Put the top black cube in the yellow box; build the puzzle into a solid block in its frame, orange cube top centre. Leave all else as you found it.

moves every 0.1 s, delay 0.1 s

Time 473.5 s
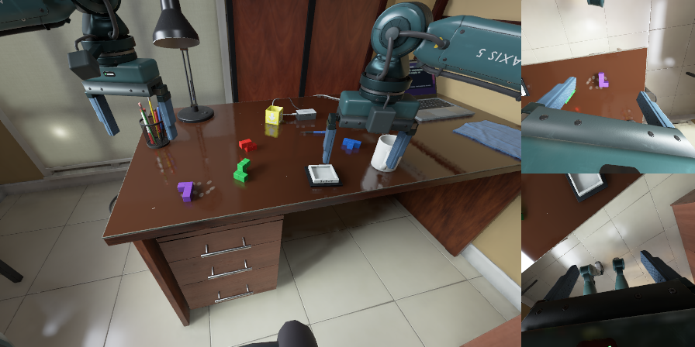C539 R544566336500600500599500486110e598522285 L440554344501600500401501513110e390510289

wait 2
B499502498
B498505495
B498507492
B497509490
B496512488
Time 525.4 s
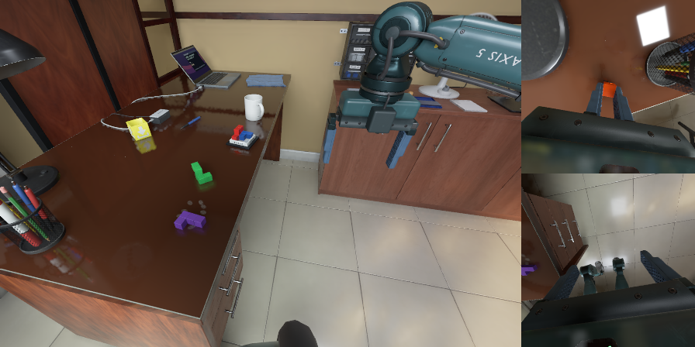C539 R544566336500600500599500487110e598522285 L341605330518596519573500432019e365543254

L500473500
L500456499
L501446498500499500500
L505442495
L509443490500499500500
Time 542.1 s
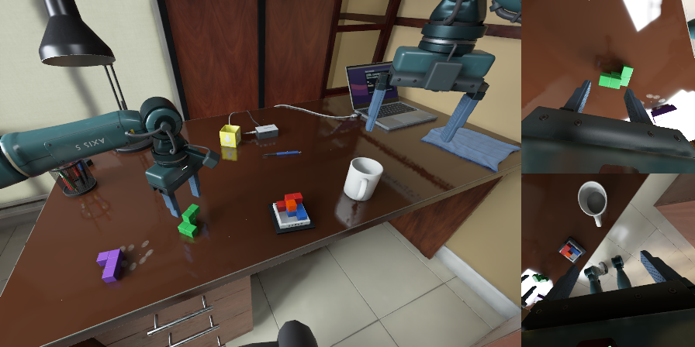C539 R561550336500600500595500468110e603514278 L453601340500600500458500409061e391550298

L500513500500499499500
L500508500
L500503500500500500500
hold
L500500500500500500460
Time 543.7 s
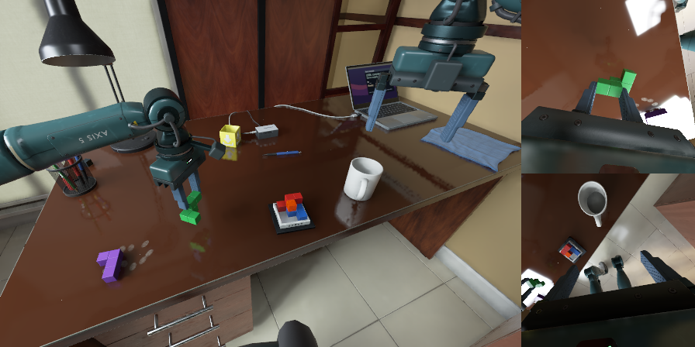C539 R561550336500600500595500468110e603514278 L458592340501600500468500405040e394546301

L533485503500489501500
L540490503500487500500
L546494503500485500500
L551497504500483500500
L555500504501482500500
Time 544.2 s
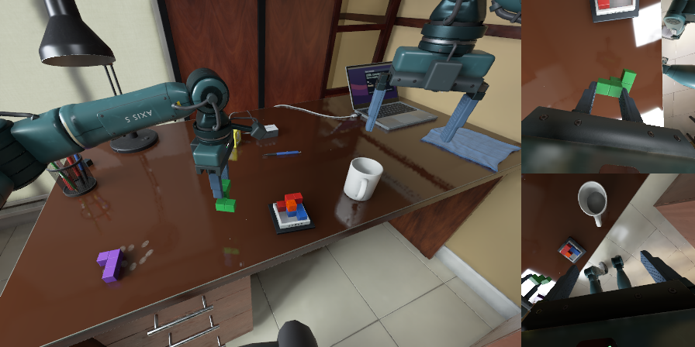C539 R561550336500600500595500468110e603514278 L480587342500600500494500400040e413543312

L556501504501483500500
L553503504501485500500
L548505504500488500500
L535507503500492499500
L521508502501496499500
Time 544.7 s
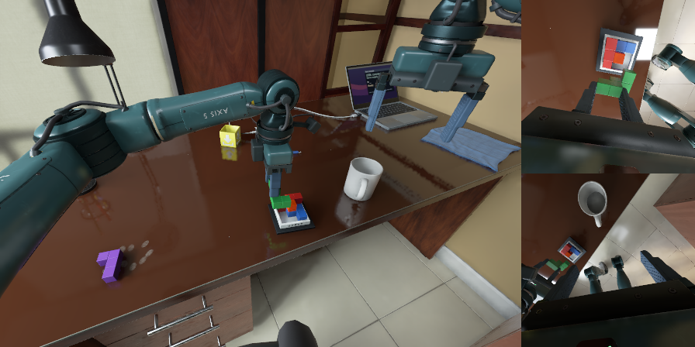C539 R561550336500600500595500468110e603514278 L506589344499600500519500402040e437543317

L509506501501498499500
hold
hold
hold
hold
L500502499499500501500
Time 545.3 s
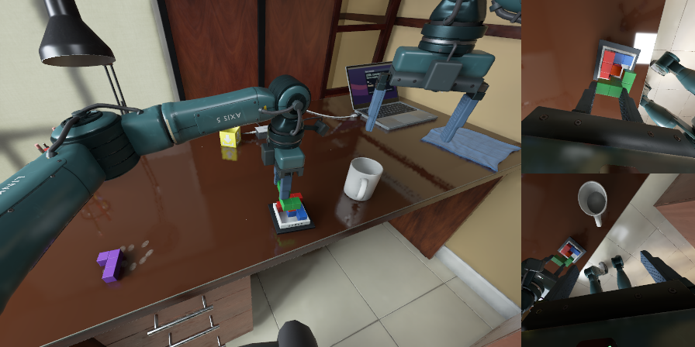C539 R561550336500600500595500468110e603514278 L508590345500600500520500402040e439544317

L499503498
L499504498
L499505499
L500506500
L500506500
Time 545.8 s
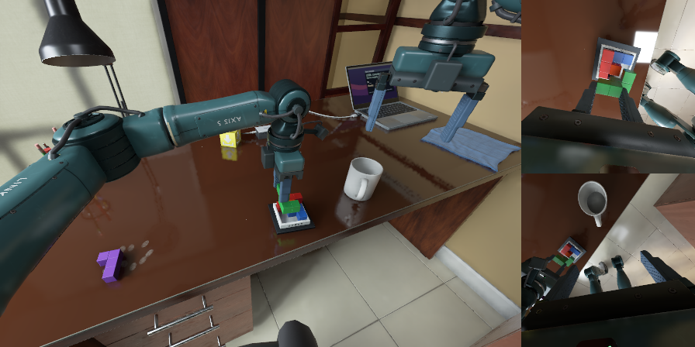C539 R561550336500600500595500468110e603514278 L508593344499600500520500402040e439545317

L500505500
L500505500
L500505500
L500506500
L500506500
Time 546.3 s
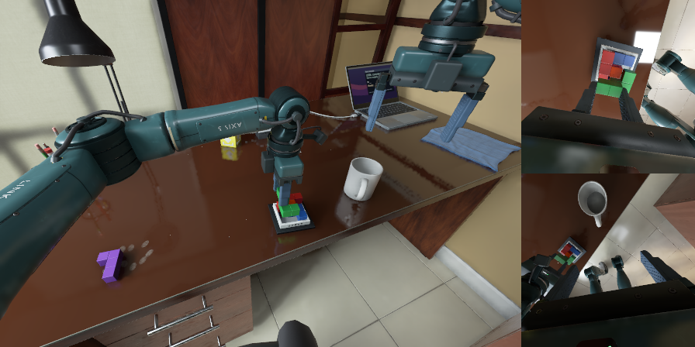C539 R561550336500600500595500468110e603514278 L508596344499600500520500402040e439546317

L500505500
L500505500
L500505500
L500505501
L501505501
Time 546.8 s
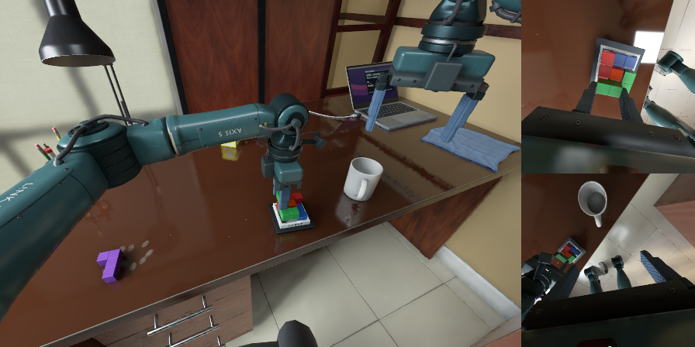C539 R561550336500600500595500468110e603514278 L508599344499600500520500402040e439548317

L501505501
L501505501
L500504501
L500504500
L500504500
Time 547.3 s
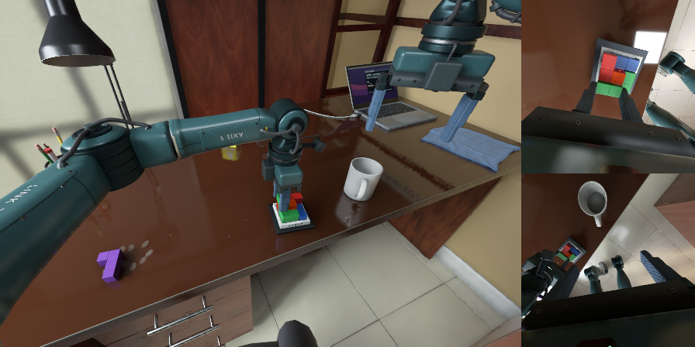C539 R561550336500600500595500468110e603514278 L508601345499600500520500402040e439549317

L500504500
L500503500
L500503500
hold
hold
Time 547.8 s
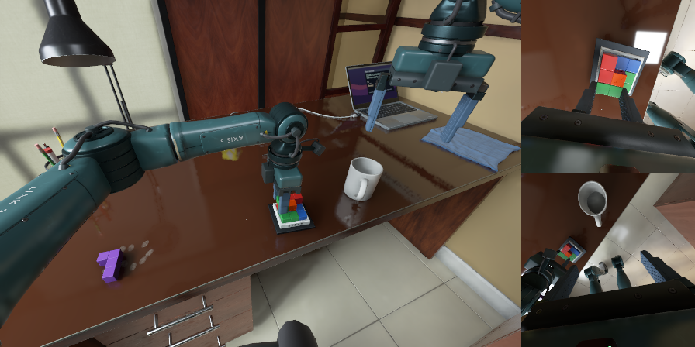C539 R561550336500600500595500468110e603514278 L508603345500600500520500402040e439550317

L500501500499500500510
L500501500500500500506
hold
hold
L500499500
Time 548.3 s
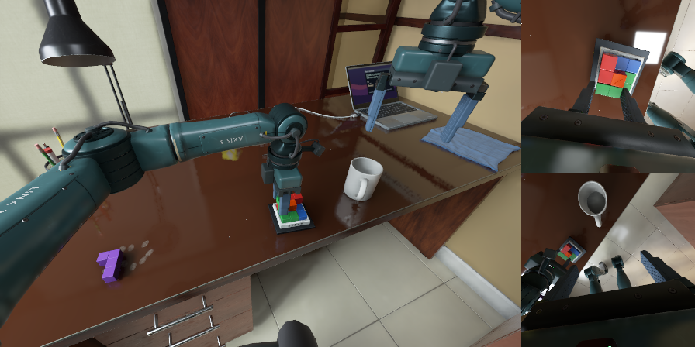C539 R561550336500600500595500468110e603514278 L508603344500600500520500402046e439550317

hold
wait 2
L500490500
L498480499500500500536
L487478495
L474483490
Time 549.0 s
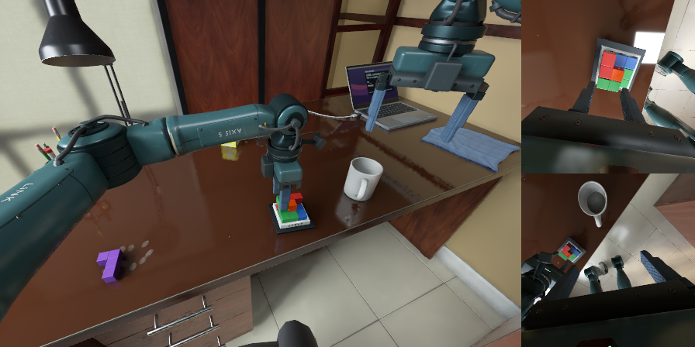C539 R561550336500600500595500468110e603514278 L506596343500600500520500402046e437547317

L459488485500499500500
L448493479
L443498477
L441500476499499500500
L441500476
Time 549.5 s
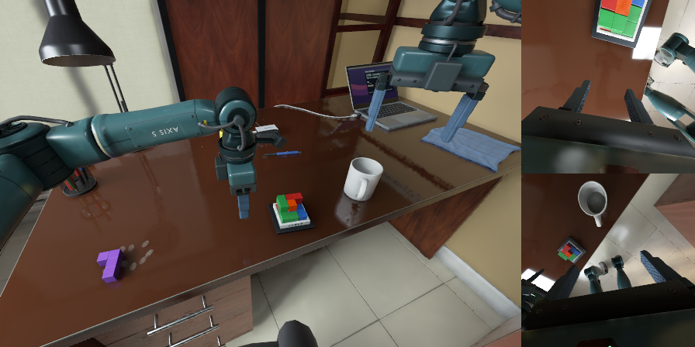C539 R561550336500600500595500468110e603514278 L480593333500600500522500402072e409546310

L441500476499499500500
L441501476499499501500
L441501477499498501500
L440501477
L441501477500499500500
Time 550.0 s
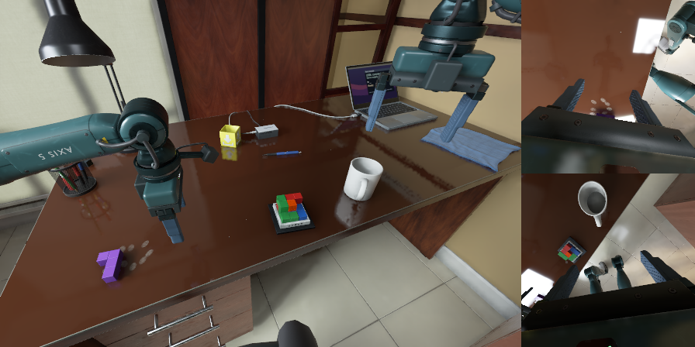C539 R561550336500600500595500468110e603514278 L448593320500600500524500403082e381546289

L445504478
L451509480
L460515484
L470519488499499500500
L482520493
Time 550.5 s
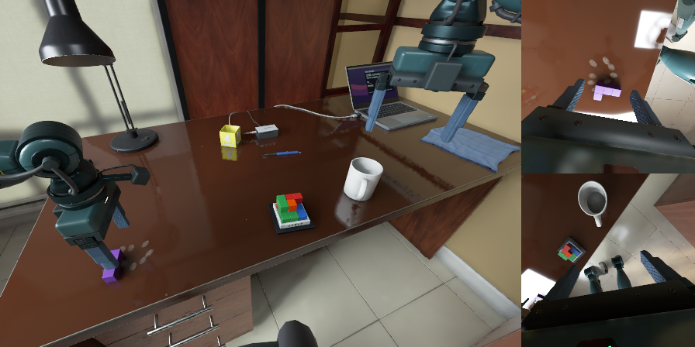C539 R561550336500600500595500468110e603514278 L424598310500600500525500403082e367544263

L492517497
L498510499
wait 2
L500500500
L500501500
L500506499
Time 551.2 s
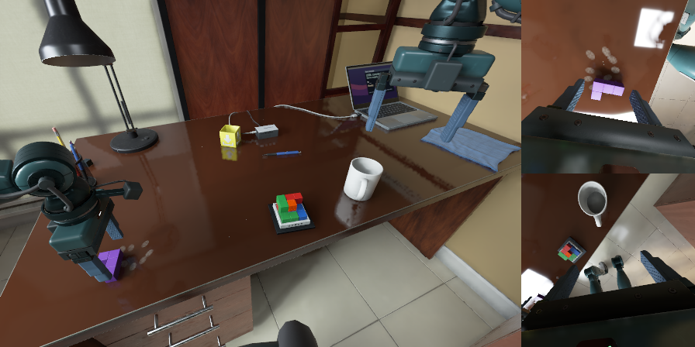C539 R561550336500600500595500468110e603514278 L422603309500600500525500403082e366544260

L500511498500499500490
L500513498
L500513499
L500511500
L500509500
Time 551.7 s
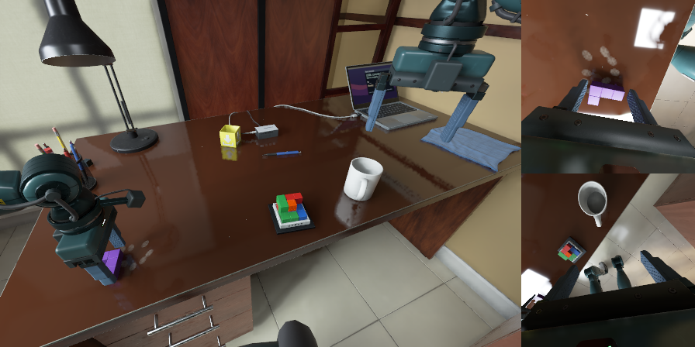C539 R561550336500600500595500468110e603514278 L422609309500600500526500403072e366545260

hold
hold
hold
L500500500500500500460
L500500500500500500460
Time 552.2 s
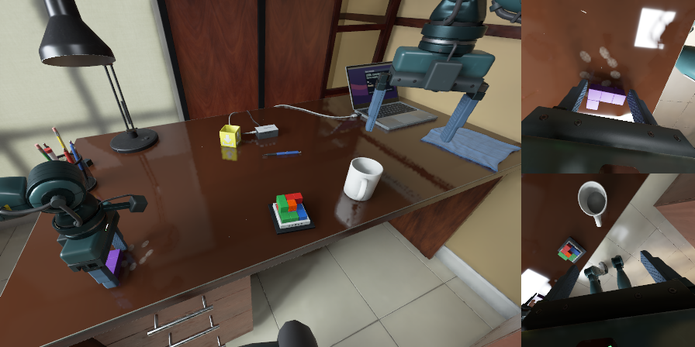C539 R561550336500600500595500468110e603514278 L422611309500600500526500403070e366545260

L500500500500500500460
L500500500500500500490
L500500500500500500490
L500500500500500500490
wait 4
L501489500500502500500
L502477501500505500500
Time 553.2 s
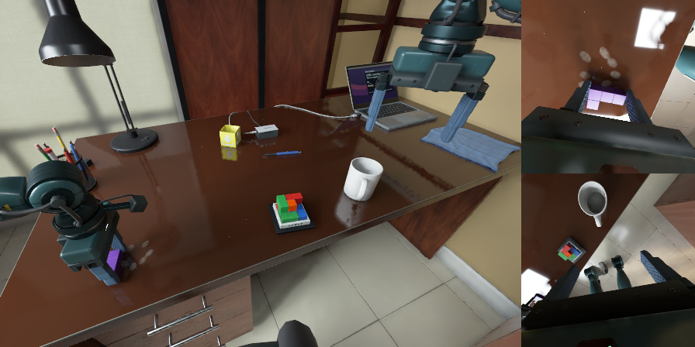C539 R561550336500600500595500468110e603514278 L422609309500600500525500403060e366545260

L508470502500508500500
L515469504500511500500
L524473507500514500500e509498528
L532480509500516500500e515499537
L540487511500519500500e520500544
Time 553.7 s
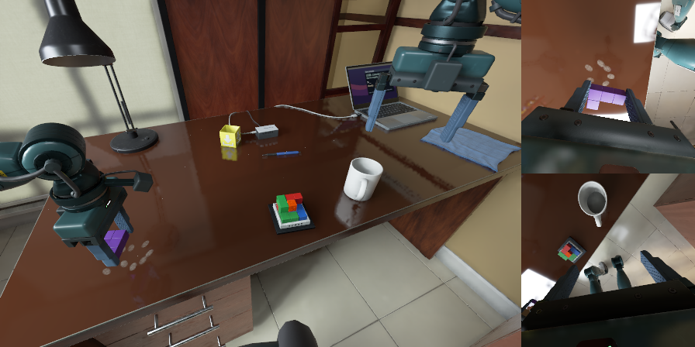C539 R561550336500600500595500468110e603514278 L432595312500600500503500400060e370545271

L545493513500522500500
L547496514500523500500
L547499514500524500500
L547500513500524500500
L546500513500525500500
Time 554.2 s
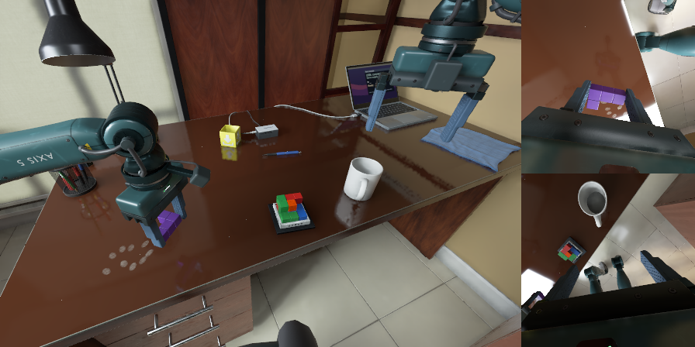C539 R561550336500600500595500468110e603514278 L457593319499600499461499408060e387546295

L546500513501525499500
L546500513501525499500
L546500513500524500500
L547500513500524500500
L547500513501524499500e545495519
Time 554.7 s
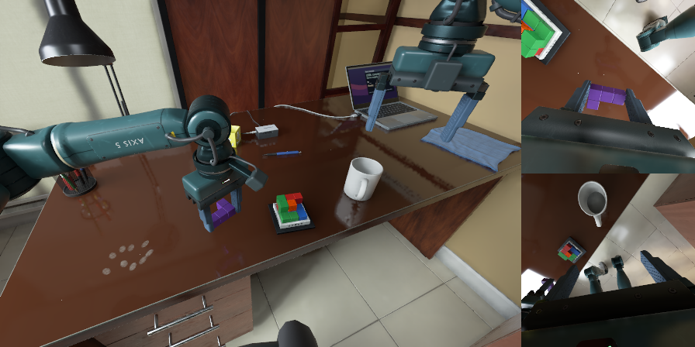C539 R561550336500600500595500468110e603514278 L482593326499600499424499435060e410547311

L548500514501523499500
L548500515500522499500
L549501514500521500500
L547503513501518500500
L542505512501515499500
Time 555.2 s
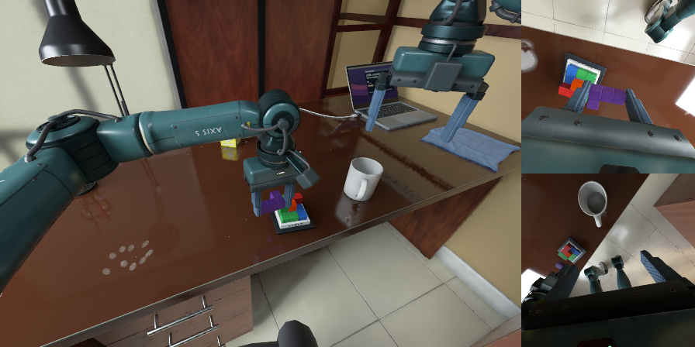C539 R561550336500600500595500468110e603514278 L508593334499600499405499469060e436545317

L530507509501510499500
L518508506500506499500
L507505503
hold
hold
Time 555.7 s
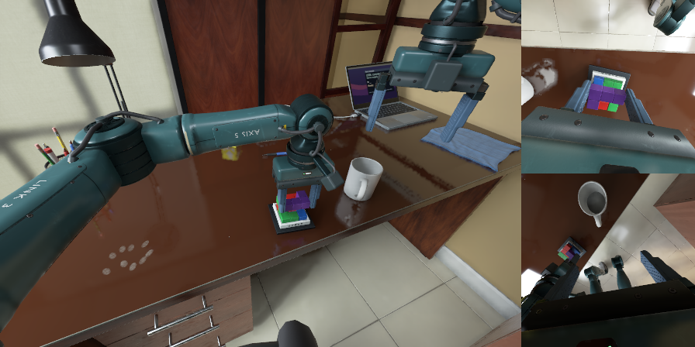C539 R561550336500600500595500468110e603514278 L517596336500600500402500480060e445546317

hold
hold
L500501500501500500500
L501501499
L501502499
L500504500
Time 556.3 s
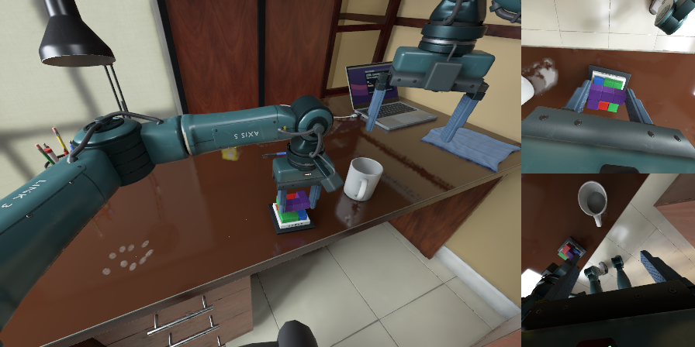C539 R561550336500600500595500468110e603514278 L517596336500600501402500480060e445546317

L500505500
L500505500
L500505500
L500505500
L499505500
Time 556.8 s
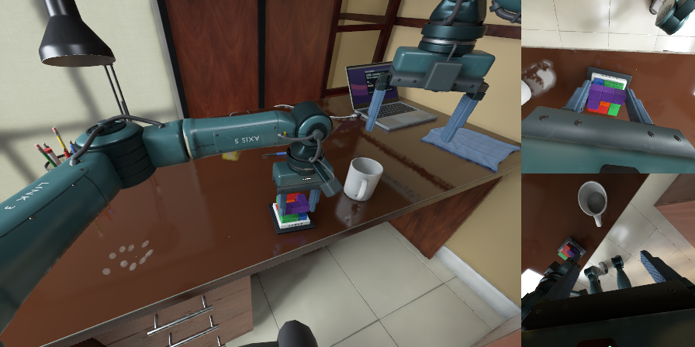C539 R561550336500600500595500468110e603514278 L517599336500600501402500480060e445548317

L499505500
L499504500
L500504500
L500505500
L500504500
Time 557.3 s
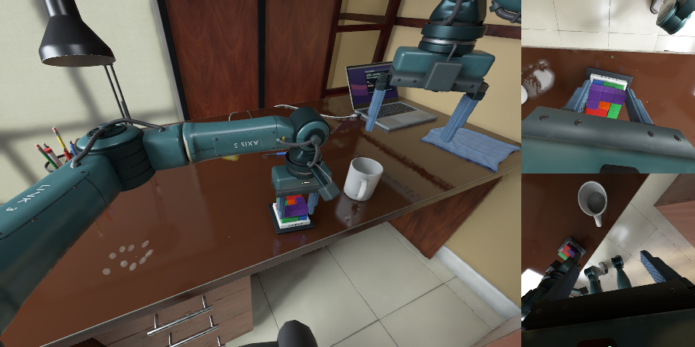C539 R561550336500600500595500468110e603514278 L517602336500600501402500480060e444549317

L500503500
L500502500
L500502500
hold
hold
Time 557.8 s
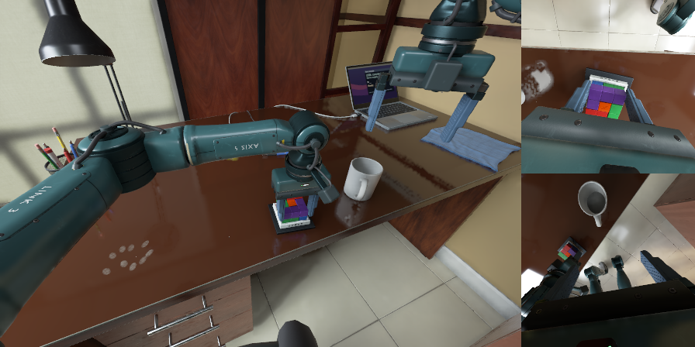C539 R561550336500600500595500468110e603514278 L517603336500600501402500480060e444549317

L500500500500500500510
L500500500500500500506
hold
hold
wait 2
L500487500
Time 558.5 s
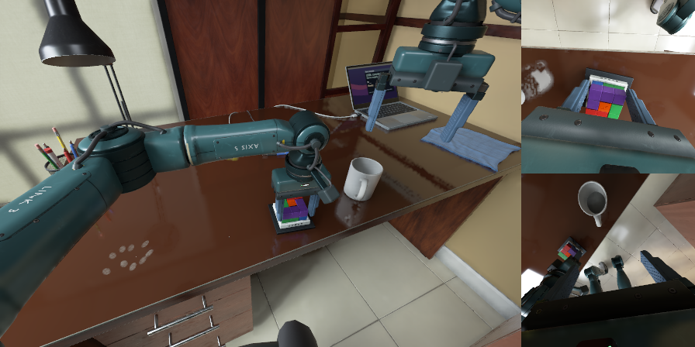C539 R561550336500600500595500468110e603514278 L517603336500600501402500480066e444549317

L500472500500500500540
L499458499500500500540
L497452497500500501539
L495454494
L494462492
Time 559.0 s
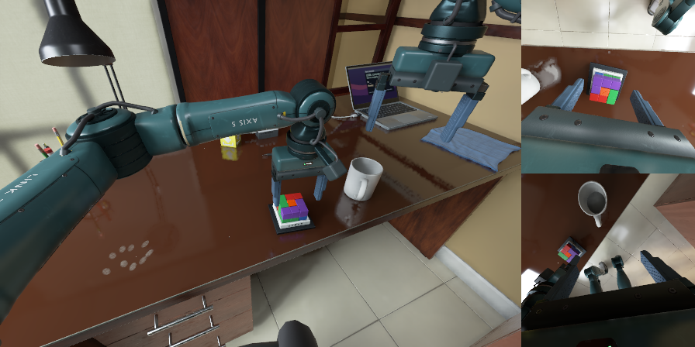C539 R561550336500600500595500468110e603514278 L516584335500600501402500480093e444539317

L492473490e493483499
L490482487e487481498
L485492481e480487498
L481499476
L484506479
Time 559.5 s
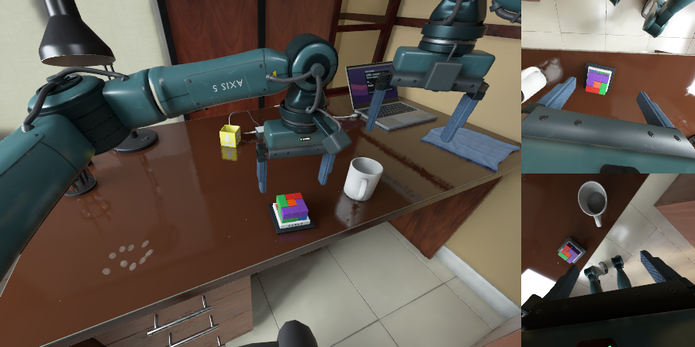C539 R561550336500600500595500468110e603514278 L510574328500600501402500480110e436532316

L489509486
L495507493499500500500
hold
hold
hold
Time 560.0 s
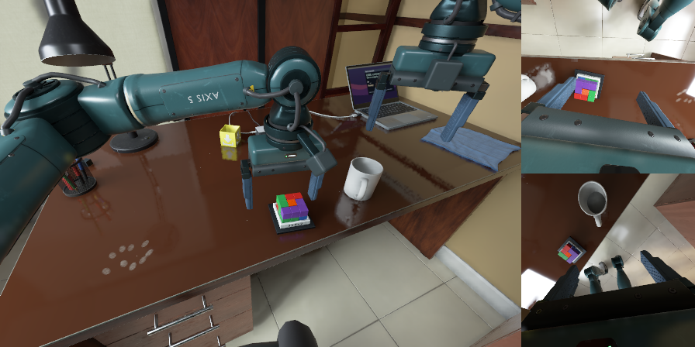C539 R561550336500600500595500468110e603514278 L506576322500600500402500480110e433533316

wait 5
L499500500
hold
hold
hold
hold
